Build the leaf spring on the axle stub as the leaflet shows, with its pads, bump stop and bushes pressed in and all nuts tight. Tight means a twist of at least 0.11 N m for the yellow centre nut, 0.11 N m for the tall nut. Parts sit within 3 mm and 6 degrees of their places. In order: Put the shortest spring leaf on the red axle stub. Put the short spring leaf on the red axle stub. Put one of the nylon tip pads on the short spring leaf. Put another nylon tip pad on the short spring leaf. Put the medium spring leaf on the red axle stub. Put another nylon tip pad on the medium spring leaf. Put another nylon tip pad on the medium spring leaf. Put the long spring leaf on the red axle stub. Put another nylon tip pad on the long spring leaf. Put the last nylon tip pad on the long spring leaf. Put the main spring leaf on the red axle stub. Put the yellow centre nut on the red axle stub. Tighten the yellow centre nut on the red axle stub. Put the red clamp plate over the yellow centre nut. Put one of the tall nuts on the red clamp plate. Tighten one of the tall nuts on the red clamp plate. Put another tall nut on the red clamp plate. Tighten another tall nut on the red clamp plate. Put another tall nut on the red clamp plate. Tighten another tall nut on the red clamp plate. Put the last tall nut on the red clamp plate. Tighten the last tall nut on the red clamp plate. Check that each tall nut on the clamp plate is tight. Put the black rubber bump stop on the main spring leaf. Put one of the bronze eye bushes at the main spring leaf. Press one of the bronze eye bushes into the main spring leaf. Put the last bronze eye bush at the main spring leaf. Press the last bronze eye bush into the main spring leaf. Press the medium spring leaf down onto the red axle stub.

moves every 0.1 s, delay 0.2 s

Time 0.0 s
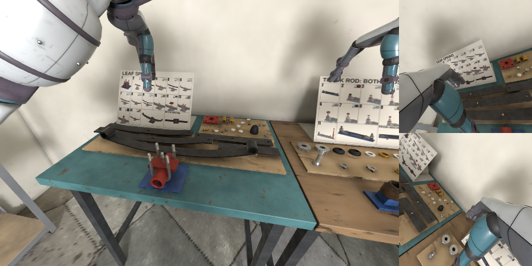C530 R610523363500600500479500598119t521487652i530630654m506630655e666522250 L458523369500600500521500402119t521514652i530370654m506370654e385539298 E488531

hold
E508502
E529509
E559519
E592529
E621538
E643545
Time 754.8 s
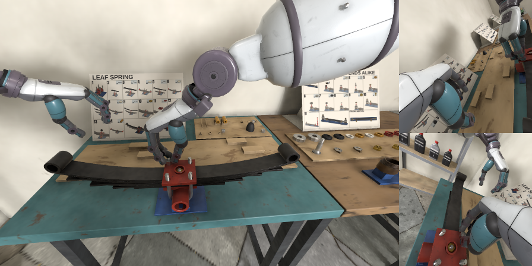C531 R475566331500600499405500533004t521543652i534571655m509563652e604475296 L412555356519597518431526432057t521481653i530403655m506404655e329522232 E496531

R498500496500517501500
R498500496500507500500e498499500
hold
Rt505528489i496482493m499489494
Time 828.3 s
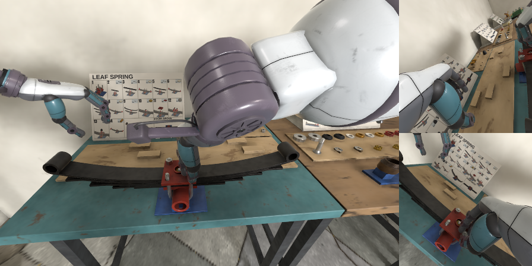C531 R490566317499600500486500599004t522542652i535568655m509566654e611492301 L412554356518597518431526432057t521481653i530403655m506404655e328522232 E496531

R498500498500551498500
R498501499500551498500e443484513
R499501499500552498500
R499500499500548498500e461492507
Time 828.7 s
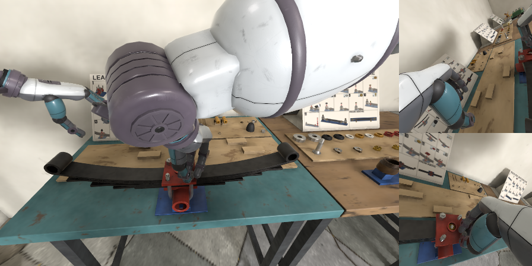C531 R491567317498600500556501583004t522542652i535568655m509566654e588485310 L412555356519597518431526432057t521481653i530403655m506404655e329522232 E496531

R499500499500531499500
hold
hold
hold
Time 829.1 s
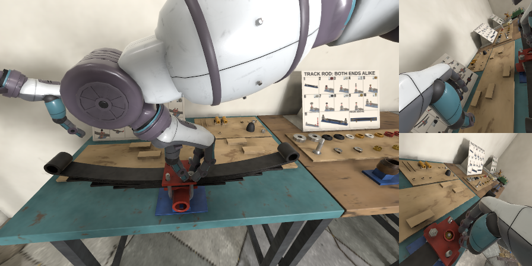C531 R491567317499600501591500541004t523542653i535568655m509565654e573482313 L412555356519597518431526432057t521481653i530403655m506404655e329522232 E496531

Rt501511497i497491497m500495498
Rt500504499i499497499m500498499
Rt500499500i500500499m500501500
Ri500501500
Rt500499500m500501500
R500500500t500499500i499501500m500501500
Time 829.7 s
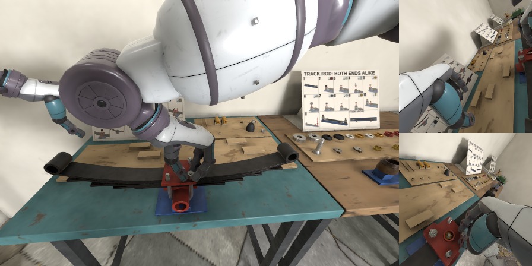C531 R490567317500600501591500541006t523541653i536570655m509566654e572482313 L412555356519597518431526432057t521481653i530403655m506404655e329522232 E496531

Rt500497500i499502500m500503500
Rt500493500i500510500m500510500
Rt499494500i500513500m500515500
Ri498509498m500511500
Rt499500501i498501499m500504501
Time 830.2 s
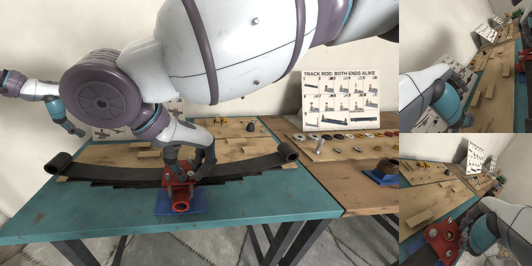C531 R490567317500600501591500541018t522536653i535576656m509573654e572482313 L412555356519597518431526432057t521481653i530403655m506404655e329523232 E496531

hold
Rt500503500i500497500m500498500
hold
hold
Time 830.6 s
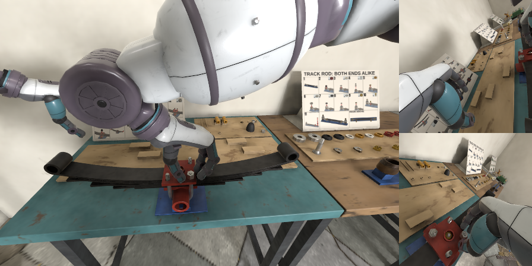C531 R490567317500600501591500541024t521535654i533580655m509580655e572482313 L412555356519597518431526432057t521481653i530403655m506404655e329523232 E496531

hold
R500499499499497500500
R500499499499478500500
R500498500500457500500e529504494
R501498500501447500500
R501498499501445501500e554513489
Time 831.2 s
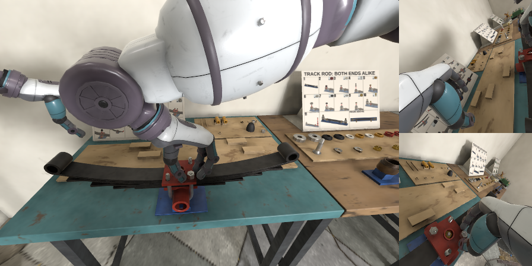C531 R490566317500600500585500552022t522536653i534579654m509579654e575482313 L412555356519596518431526432057t521481653i530403655m506404655e329522232 E496531

R501500499500444501500
R501500499500444501500e567527482
R501501500500447501500
R501500501500450502500e561534477
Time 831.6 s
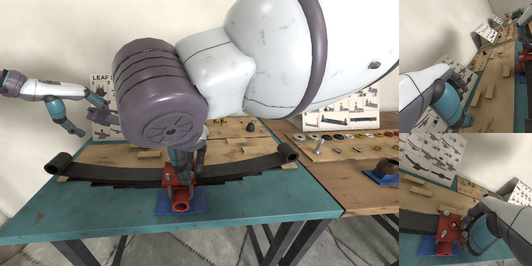C531 R490566317501600500523500597022t522536653i534579654m509579654e594488309 L412555356519596519431526432057t521481653i530403655m506404655e329523232 E496531

R501500501500454502500
R501500500499457502500
R500499500499459502500e534527484
R500500501499460502500
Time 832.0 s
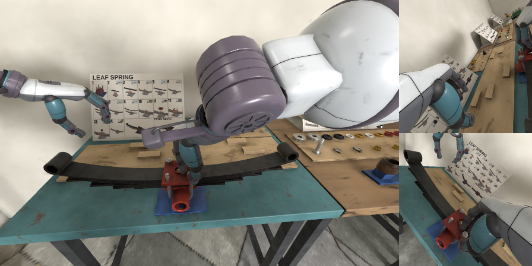C531 R490566317502600500453501588022t522536653i534579654m509579654e618500301 L412555356519596518431526432057t521481653i530403655m506404655e328523232 E496531

R500500501499462502500
R500501501499463501500
R500500501499463501500e502520504
R499500501499463501500
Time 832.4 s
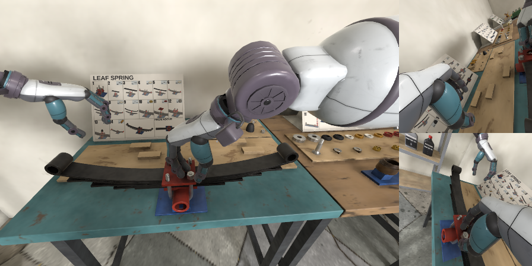C531 R490566317501600500412501548022t522536653i534579654m509579654e628511297 L412555357519596519431526432057t521481653i530403655m506404655e328523232 E496531

R499500501499463501500
R500500500499460500500e482523520
R500501500499457500500
R499500500498454499500e467519528
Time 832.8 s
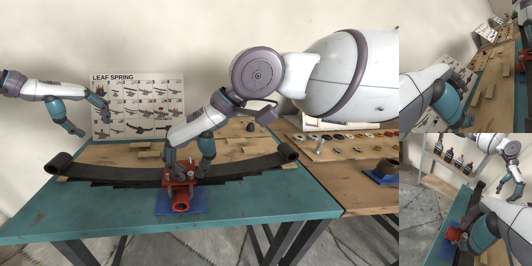C531 R490566317500600501400500496022t522536653i534579654m509579654e627519300 L412555356519597518431526432057t521481653i530403655m506404655e329523232 E496531

R499500500499449499500e458514531
R499500500499445499500 Le500498499
R499500500499444498500
R498499500499445498500e444505528
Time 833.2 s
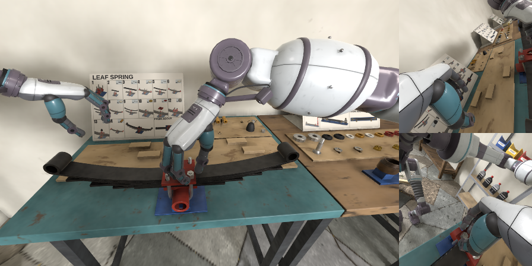C531 R490565317499600501424500435022t522537653i534579654m509579654e615526310 L412554356518597518431526432057t521481653i530403655m506404655e328522232 E496531

R499500499500445498500
R499500499500444498500e449485518
R498502499501444498500e455456510
R498501499501444498500e459432501
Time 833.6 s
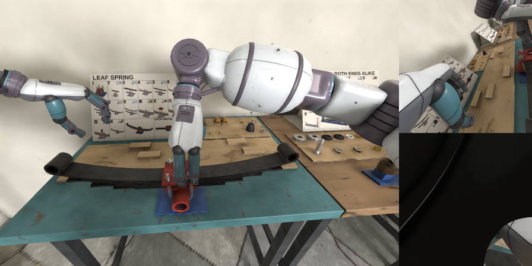C531 R490566317498600500494500400022t522537653i534579654m509579654e594531321 L412555356519597518431526432057t521481653i530403655m506404655e329522232 E496531

R499501498501444498500e462425493
R500501498501457498500e471441491
R500500499501478498500e484468494
Rt498497501
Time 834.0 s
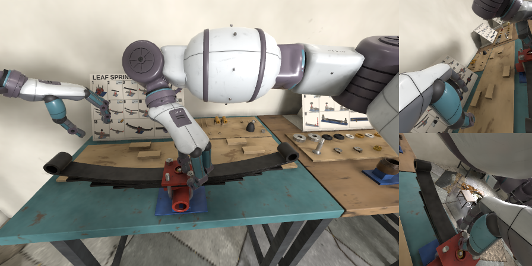C531 R490566317498600500568501427020t523538653i534579654m509579654e577508323 L412554356519597518431526432057t521481653i530403655m506404655e329522232 E496531

Rt498498501
R500501501t498497501
Rt500497500i500498500m500497500
Rt501497500i500496500m500496500
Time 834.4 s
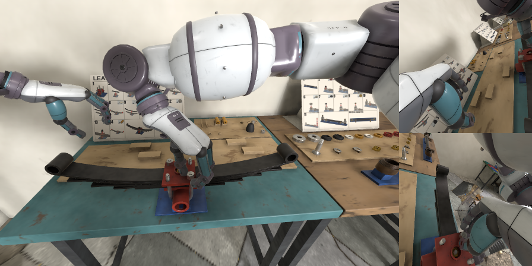C531 R490567317500600500581500441020t521538653i534579654m509579654e573501322 L412555357519597518431526432057t521481653i530403655m506404655e329522232 E496531

Rm500496500
Ri500496500m500495500
Ri500496500m500495500
Ri500496500m500495500
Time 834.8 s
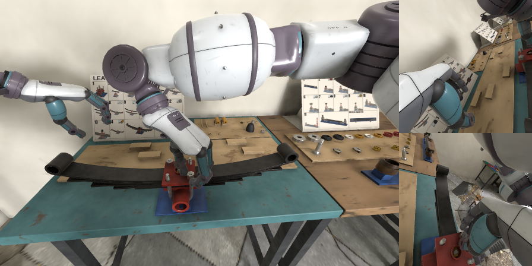C531 R490567317500600501581500441017t521538652i534576654m509576654e573501322 L412555357519597518431526432057t521481653i530403655m506404655e329522232 E496531

Ri500496500m500495500
Ri500498500m500495500
Ri500501500m500495500
Rt501502500i499498499m500500499
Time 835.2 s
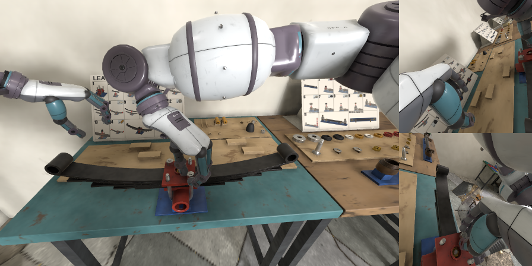C531 R490567317500600501581500441012t521538652i534572655m509570654e573501322 L412555357519597518431526432057t521481653i530403655m506404655e329522232 E496531

Rt501508498i499495498m500498498
Rt502515496i498491497m500496496
R500501500500511500500t502515496m500495497
R500500500500531500500t501512497m500496499e514498496
R501500500500545500500e524496492
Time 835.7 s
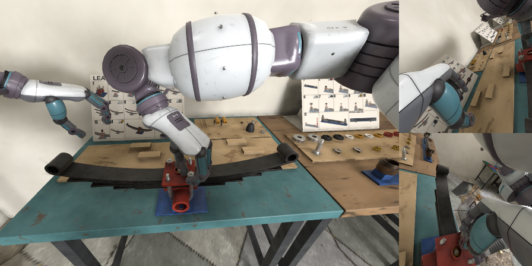C531 R490568317500600501580500440007t521541652i534571654m509565652e574501321 L412555357519597518431526432057t521481653i530403655m506404655e329522232 E496531

R501500500499551501500t502513496i499491497m499497499e532497490
R501500500499552501500t503515496m499497498
R501500500500552501500e545514489
R501500500500551501500i498491497m500496498e550527489
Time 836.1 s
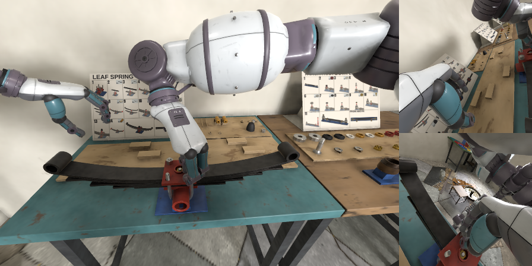C531 R490567317501600501537500407006t520540652i534570654m509564653e582499319 L412554356519596518431526432057t521481653i530403655m506404655e329522232 E496531

R501500500499551501500
R502500500499552502500
R503500499500552502500e550494470
R503500498500551501500e546484466
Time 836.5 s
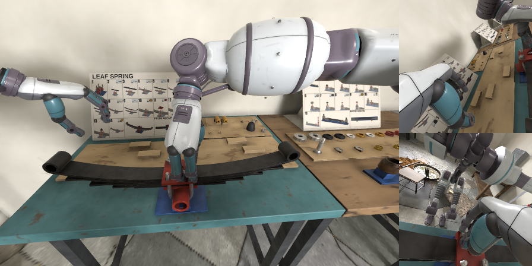C531 R490566317502600500464501407006t520541652i534570654m509564652e600505313 L412554356519596518431526432057t521481653i530403655m506404655e329522232 E496531

R503500498500551501500e539476463
R502500497500549501500t505516496m499495498
R502500497500543501500e521465465
R502500497500539501500
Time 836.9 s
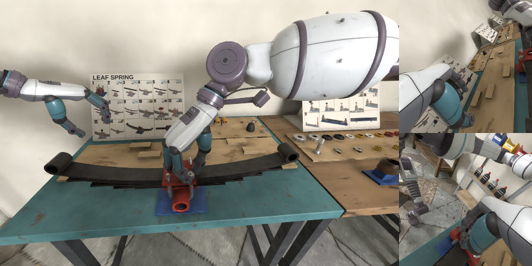C531 R490567318501600500410501456006t519541652i534570654m509565653e617499301 L412555356519596518431526432057t521481653i530403655m506404655e329522232 E496531

R501500497501535501500
R500500496501530501500e500470480
R500500496501527500500e502488490
R500500497500527500500e502497496
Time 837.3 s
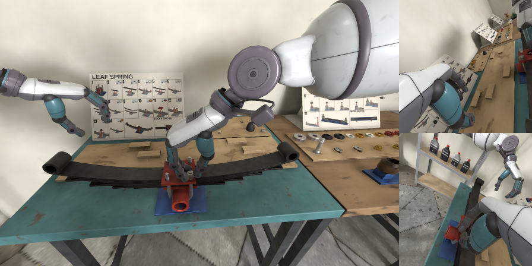C531 R490566318500600499401501513004t520542652i534570654m508565653e621483288 L412554356519596518431526432057t521481653i530403655m506404655e329522232 E496531

R500500497500528500500e500501501
R499500497501529500500e498507507
R499500497501530500500t504515495i497489497m500493497e496514514
R499500497500534500500t502515495i498490497e490520522
